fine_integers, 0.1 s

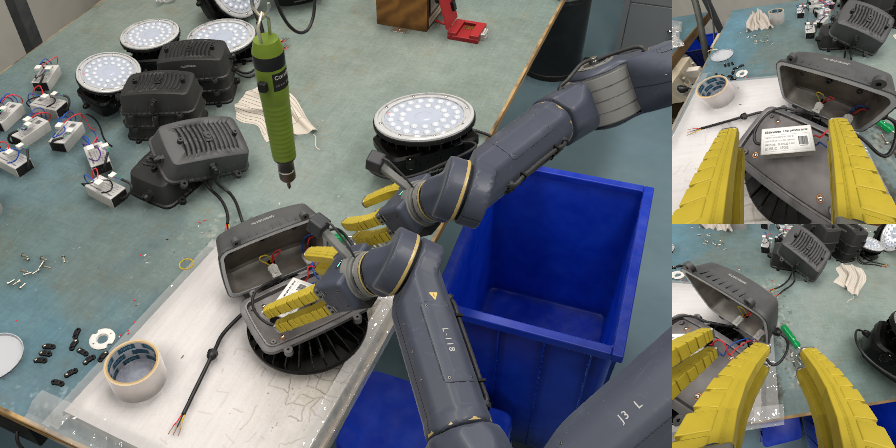R 650 204 123, 78 0 -63, 4 -100 5, 36. L 658 374 105, 81 15 -57, 18 -98 0, 100. Camera 80 889 964, 49 -53 -69, -78 -62 -8
64971,20385,12342,28074,875,13370,3632,65799,37412,10487,-27014,-2472,-14092,10019

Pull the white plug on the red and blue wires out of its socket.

64967,20413,12352,28076,876,13375,3551,66295,37449,9087,-27013,-2458,-14115,10005
